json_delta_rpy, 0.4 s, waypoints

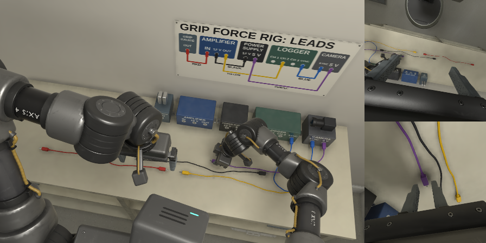R 543 -94 45, 4 25 -97, -99 16 0, 27. L 304 89 547, 0 0 -100, 0 100 0, 110. Base. Camera 57 -42 1235, 47 9 -88, 18 -98 -1

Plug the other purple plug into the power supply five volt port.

{"right": {"position": {"x": 1.1, "y": 2.8, "z": -29.6}, "rotation": {"roll": 0.0, "pitch": 0.2, "yaw": 2.3}}, "base": {"forward": -0.1, "left": 0.0, "turn_left": 0.0}}
